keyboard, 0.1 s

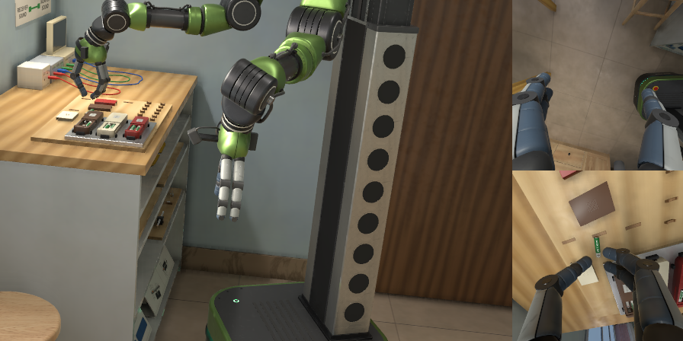R -416 536 2079, 0 100 0, 96 0 -26, 16, tips 0 -17 145, 12 16 147, -12 16 146. L -10 516 1303, -7 99 -10, -14 9 99, 126, tips 0 75 145, 12 -74 147, -12 -74 147. Base. Camera 1413, 3 33 94, 100 -10 0

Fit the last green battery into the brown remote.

R> f6
